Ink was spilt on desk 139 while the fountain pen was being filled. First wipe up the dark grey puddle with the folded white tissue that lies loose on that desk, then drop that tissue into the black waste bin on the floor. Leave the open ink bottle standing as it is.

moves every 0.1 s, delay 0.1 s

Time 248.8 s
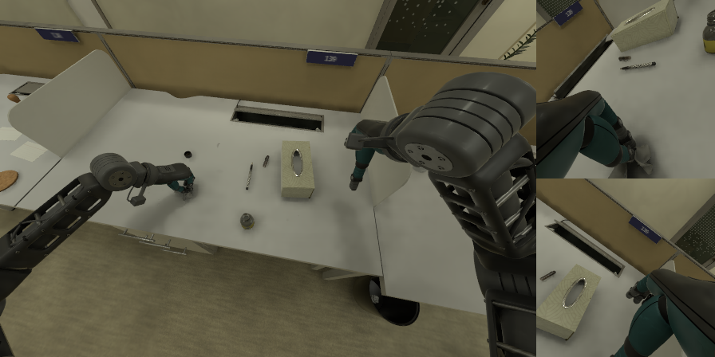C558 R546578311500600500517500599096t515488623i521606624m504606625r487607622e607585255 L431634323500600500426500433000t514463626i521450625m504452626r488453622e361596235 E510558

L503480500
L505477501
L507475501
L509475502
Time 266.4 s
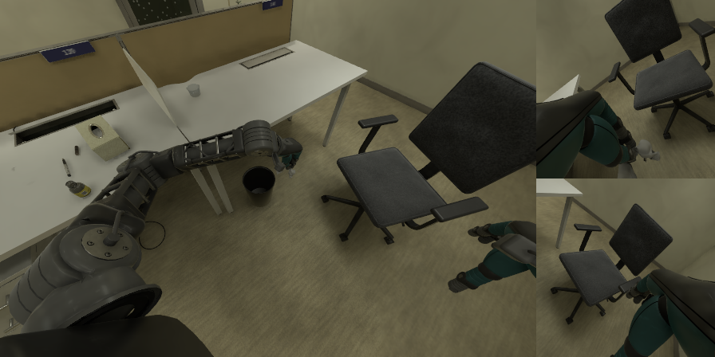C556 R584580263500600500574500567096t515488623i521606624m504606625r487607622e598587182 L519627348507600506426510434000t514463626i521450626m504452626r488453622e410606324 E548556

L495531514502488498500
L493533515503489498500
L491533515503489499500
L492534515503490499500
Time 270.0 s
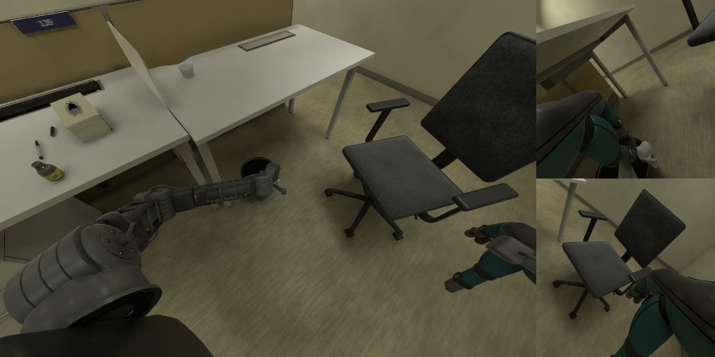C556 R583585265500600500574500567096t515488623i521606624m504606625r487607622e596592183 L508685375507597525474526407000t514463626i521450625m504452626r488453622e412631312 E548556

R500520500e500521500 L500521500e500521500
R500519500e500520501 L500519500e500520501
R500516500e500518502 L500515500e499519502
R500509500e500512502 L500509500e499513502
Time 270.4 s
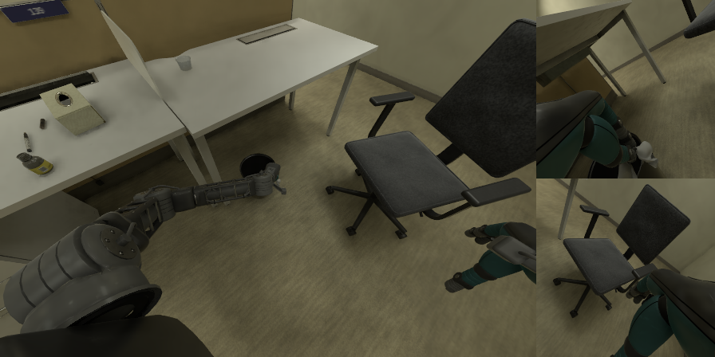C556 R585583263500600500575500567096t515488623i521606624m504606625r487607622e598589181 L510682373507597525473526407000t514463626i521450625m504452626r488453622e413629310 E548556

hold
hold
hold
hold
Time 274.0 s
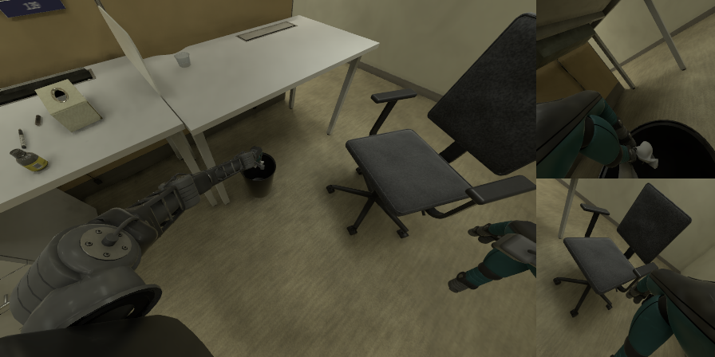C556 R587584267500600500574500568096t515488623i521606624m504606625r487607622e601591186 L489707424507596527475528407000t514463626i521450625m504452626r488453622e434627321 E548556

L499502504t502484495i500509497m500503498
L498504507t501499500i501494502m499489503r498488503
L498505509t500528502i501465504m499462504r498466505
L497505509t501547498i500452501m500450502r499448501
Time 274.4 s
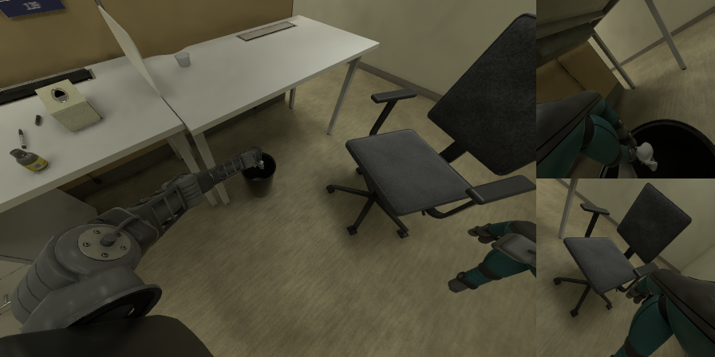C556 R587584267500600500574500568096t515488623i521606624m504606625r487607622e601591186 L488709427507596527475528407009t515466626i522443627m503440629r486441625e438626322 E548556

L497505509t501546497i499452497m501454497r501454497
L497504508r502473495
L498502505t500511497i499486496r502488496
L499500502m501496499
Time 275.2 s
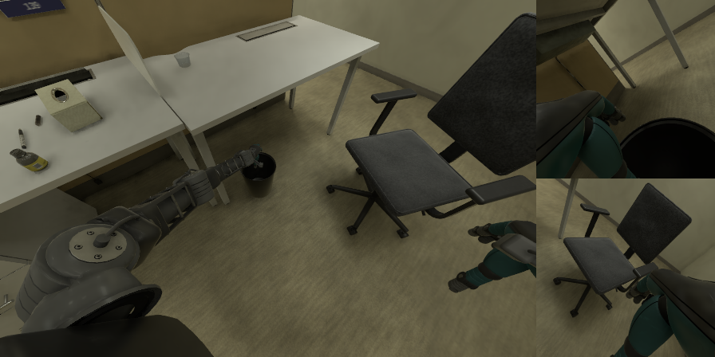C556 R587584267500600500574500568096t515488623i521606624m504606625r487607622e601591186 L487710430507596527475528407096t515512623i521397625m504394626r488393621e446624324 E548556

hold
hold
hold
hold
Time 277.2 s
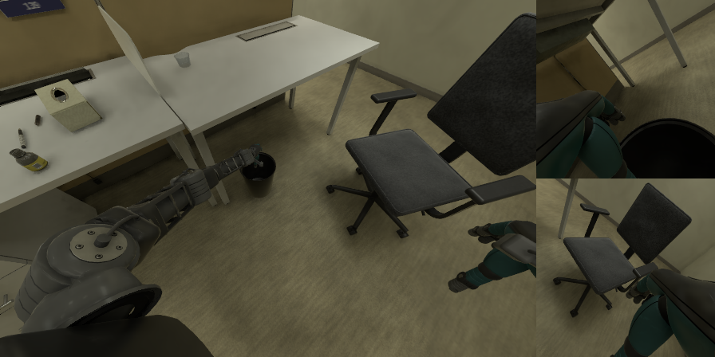C556 R587584267500600500574500568096t515488623i521606624m504606625r487607622e601591186 L488708429506597524475525406096t515512623i521396625m504394626r488393621e441624324 E548556

L502490488493500502500
L503488487492500503500
L503487487491500503500
L504486489491500502500
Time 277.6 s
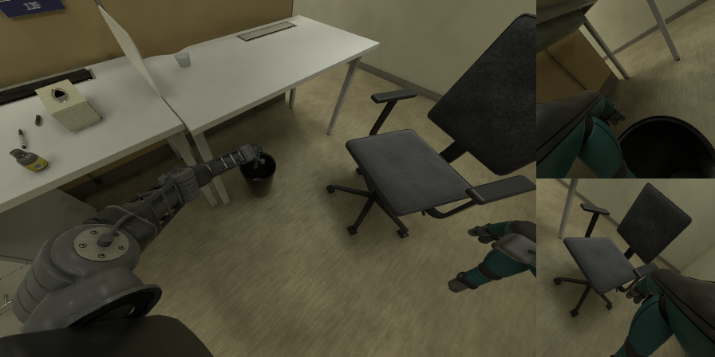C556 R587584267500600500574500568096t515488623i521606624m504606625r487607622e601591186 L488703423502599513475513404096t515512623i521396625m504394626r488393621e433622326 E548556

L504488490492500502500
L503489491493500502500
L501492492494501501500e494492505
L500494495496500501500
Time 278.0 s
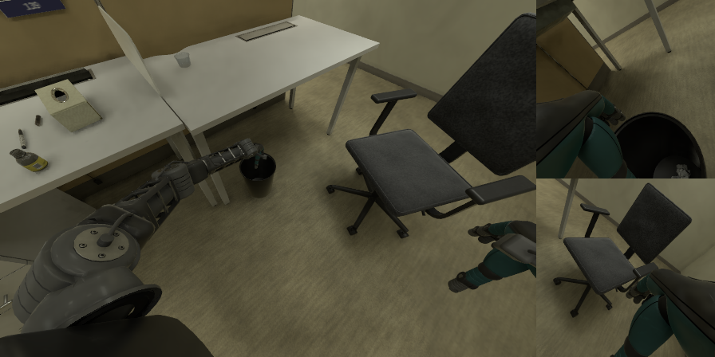C556 R587584267500600500574500568096t515488623i521606624m504606625r487607622e601591186 L490699418500600502474502403096t515512623i521396625m504394626r488393621e430619327 E548556

hold
L500499499499500500500
hold
hold
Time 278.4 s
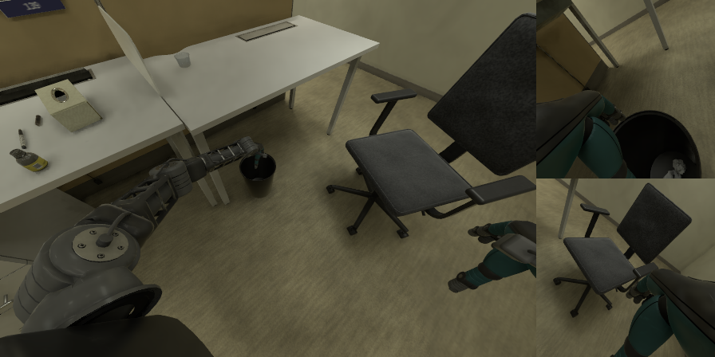C556 R587584267500600500574500568096t515488623i521606624m504606625r487607622e601591186 L489698418499600500474500403096t515512623i521396625m504394626r488393621e429618328 E548556

hold
hold
hold
hold
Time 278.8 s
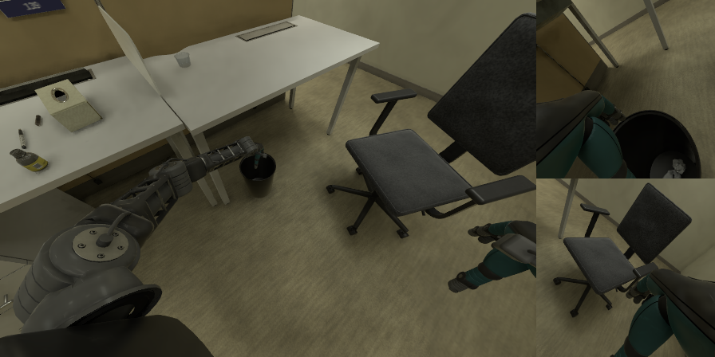C556 R587584267500600500574500568096t515488623i521606624m504606625r487607622e601591186 L489698418499600500474500403096t515512623i521396625m504394626r488393621e429618328 E548556

hold
hold
hold
hold
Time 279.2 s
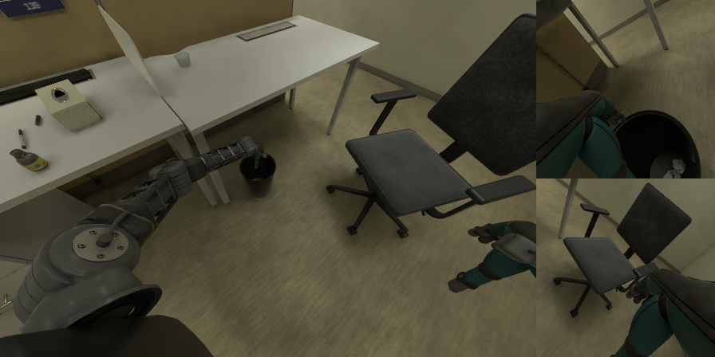C556 R587584267500600500574500568096t515488623i521606624m504606625r487607622e601591186 L489698418499600500474500403096t515512623i521396625m504394626r488393621e429618328 E548556

hold
hold
hold
hold
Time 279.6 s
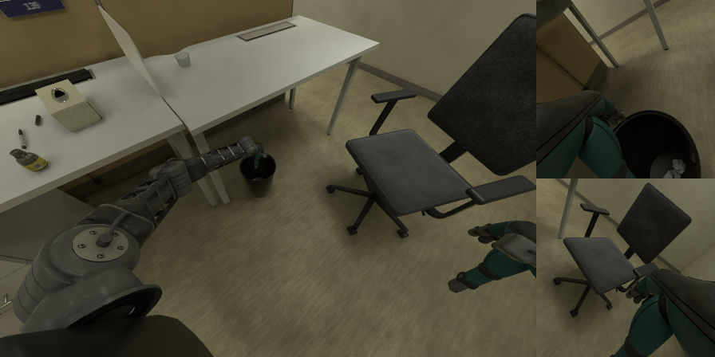C556 R587584267500600500574500568096t515488623i521606624m504606625r487607622e601591186 L489698418499600500474500403096t515512623i521396625m504394626r488393621e429618328 E548556

hold
hold
hold
hold
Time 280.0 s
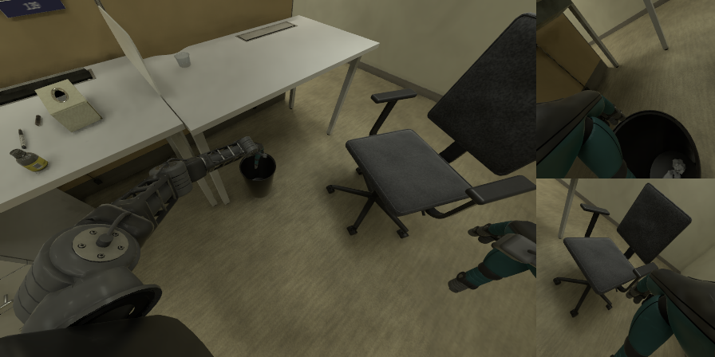C556 R587584267500600500574500568096t515488623i521606624m504606625r487607622e601591186 L489698418499600500474500403096t515512623i521396625m504394626r488393621e429618328 E548556

hold
hold
hold
hold
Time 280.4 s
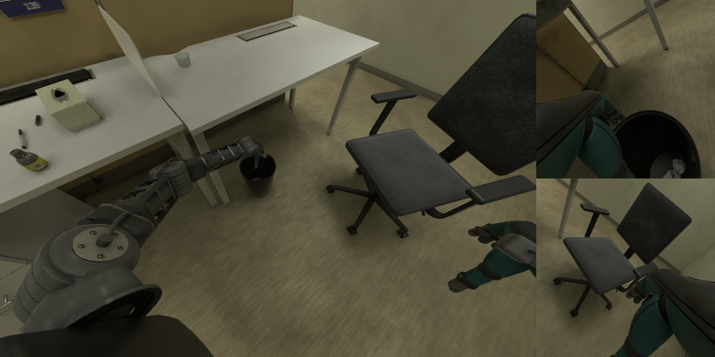C556 R587584267500600500574500568096t515488623i521606624m504606625r487607622e601591186 L489698418499600500474500403096t515512623i521396625m504394626r488393621e429618328 E548556

hold
hold
hold
hold
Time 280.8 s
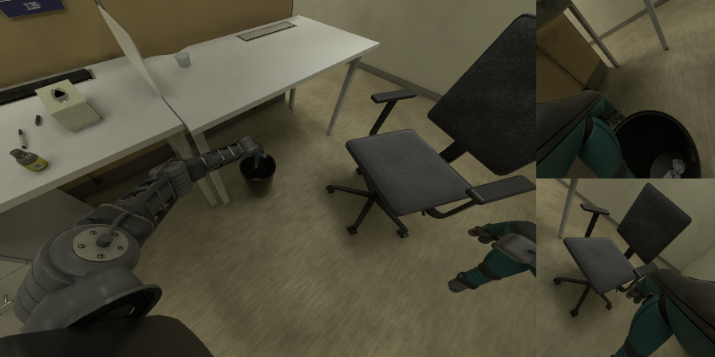C556 R587584267500600500574500568096t515488623i521606624m504606625r487607622e601591186 L489698418499600500474500403096t515512623i521396625m504394626r488393621e429618328 E548556

L502498496
L505496491501500500500
L507494485
L510492480502500499500
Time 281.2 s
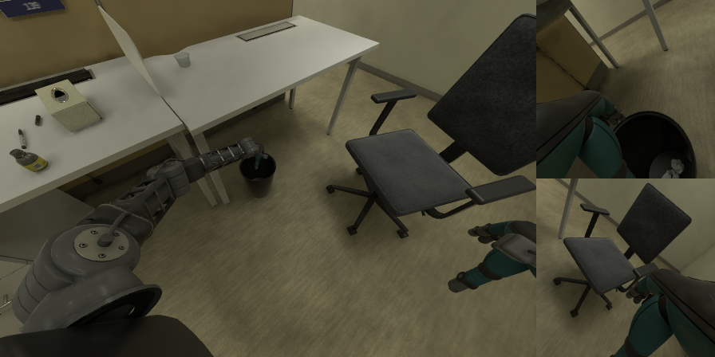C556 R587584267500600500574500568096t515488623i521606624m504606625r487607622e601591186 L491697414500600501474501403096t515512623i521396625m504394626r488393621e426618327 E548556

L513490476502500499500
L515488472502500499500
L515487471502500499500
L515487471502500500500
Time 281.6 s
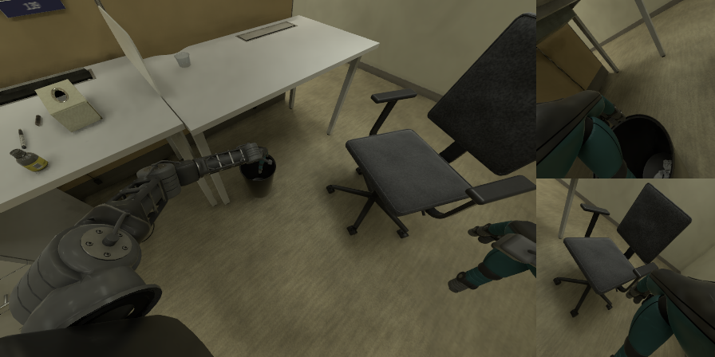C556 R587584267500600500574500568096t515488623i521606624m504606625r487607622e601591186 L497692403501600505474505403096t515512623i521396625m504394626r488393621e420618325 E548556

L515487471502500500500
L515486471
L516486470501500499500
L517486470502500499500e496498500
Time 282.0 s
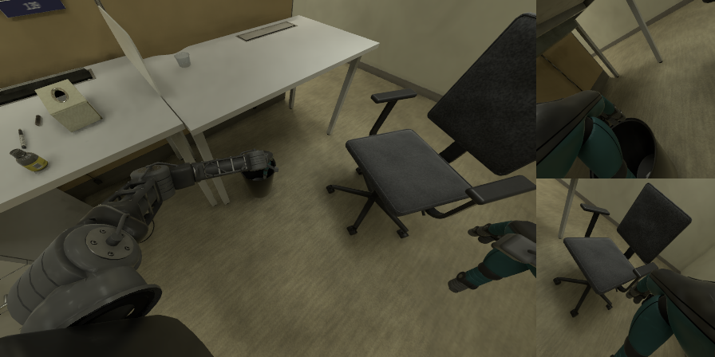C556 R587584267500600500574500568096t515488623i521606624m504606625r487607622e601591186 L504686391502600508475508404096t515512623i521396625m504394626r488393621e416618324 E548556

L516486470502501500500e498499500
L516485471502501500500e500502499
L515487471502500499500
L514488471
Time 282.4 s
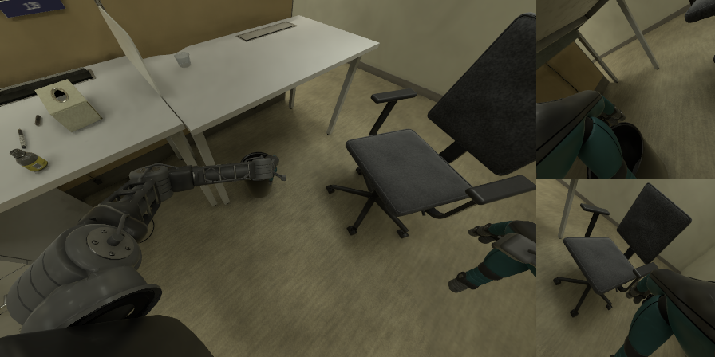C556 R587584267500600500574500568096t515488623i521606624m504606625r487607622e601591186 L511679378503599512474512404096t515512623i521396625m504394626r488393621e416619324 E548556

L512489474501500500500
L511491478501500500500
L509493484501500500500
L507495489501500500500
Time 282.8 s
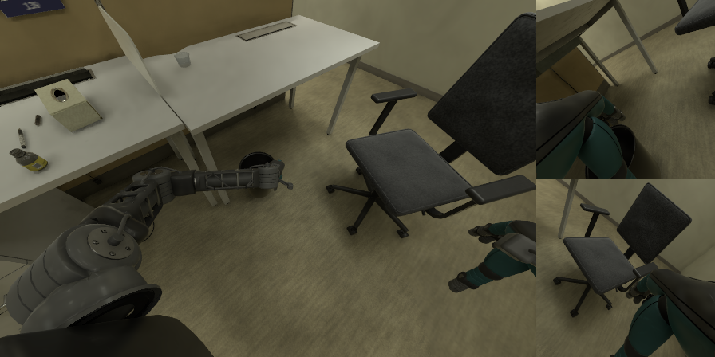C556 R587583267500600500574500568096t515488623i521606624m504606625r487607622e601591186 L516675369503599513474514404096t515512623i521396625m504394626r488393621e417621323 E548556

hold
hold
L500500500
hold
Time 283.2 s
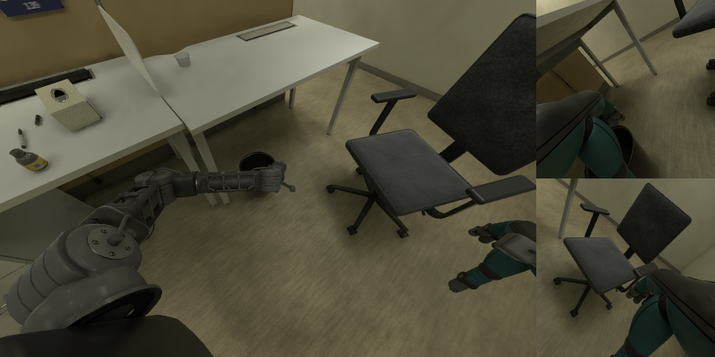C556 R587583267500600500574500568096t515488623i521606624m504606625r487607622e601591186 L516675367503599514475514404096t515512623i521396625m504394626r488393621e418621322 E548556

hold
hold
hold
hold
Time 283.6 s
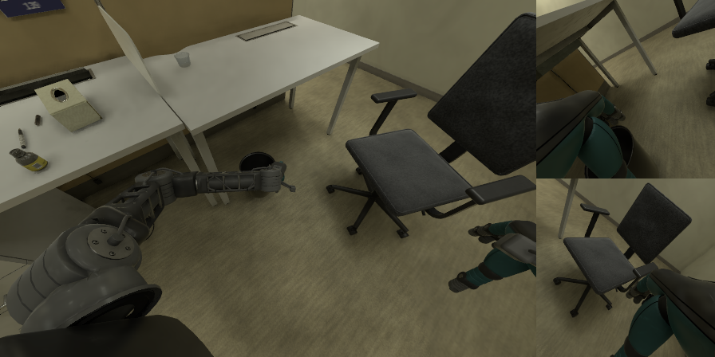C556 R587583267500600500574500568096t515488623i521606624m504606625r487607622e601591186 L517675367503599514474514404096t515512623i521396625m504394626r488393621e418621322 E548556

hold
hold
hold
hold
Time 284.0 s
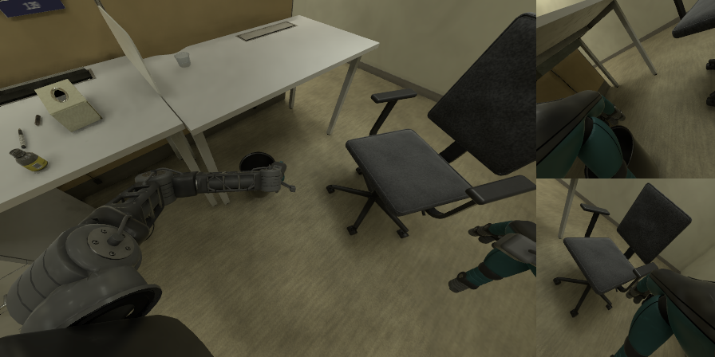C556 R587583267500600500574500568096t515488623i521606624m504606625r487607622e601591186 L517675367503599514474514404096t515512623i521396625m504394626r488393621e418621322 E548556

hold
hold
hold
hold
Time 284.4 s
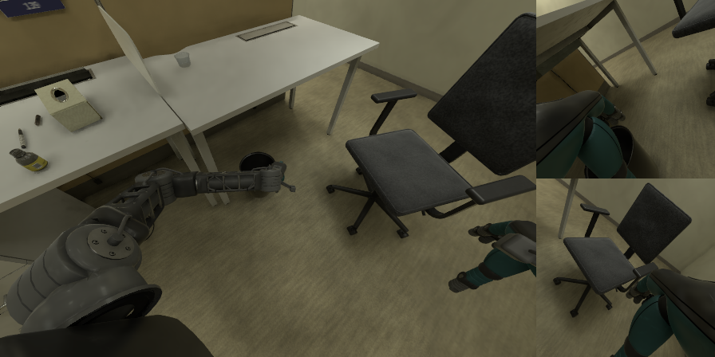C556 R587583267500600500574500568096t515488623i521606624m504606625r487607622e601591186 L517675367503599514474514404096t515512623i521396625m504394626r488393621e418621322 E548556

hold
hold
hold
hold
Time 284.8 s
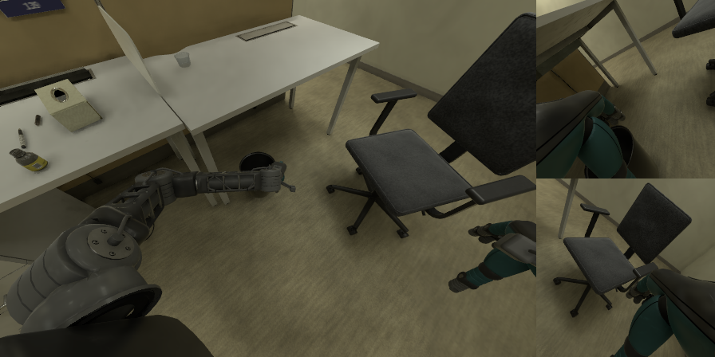C556 R587583267500600500574500568096t515488623i521606624m504606625r487607622e601591186 L517675367503599514474514404096t515512623i521396625m504394626r488393621e418621322 E548556

done
